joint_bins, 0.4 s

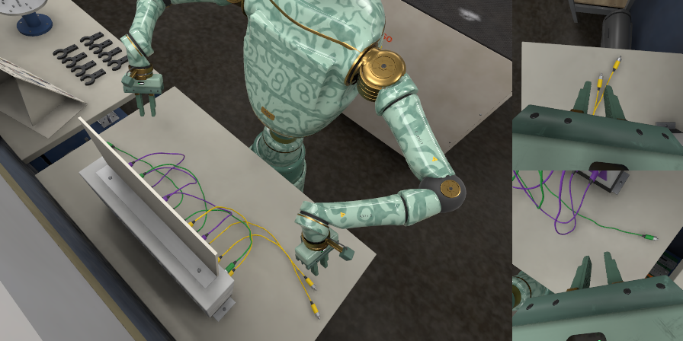R joints 39 65 -44 120 95 -84 23, 429 -273 161, 29 29 -91, 71 -70 0, 24. L joints 69 68 -85 110 91 -112 163, 406 439 122, 6 43 -90, 99 -15 -1, 25. Torso joints 424. Base. Camera 716 385 982, -41 -28 -87, -69 72 9

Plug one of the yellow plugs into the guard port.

129 115 120 121 81 118 227 57 107 109 125 96 96 161 113 57 128 128 128 128
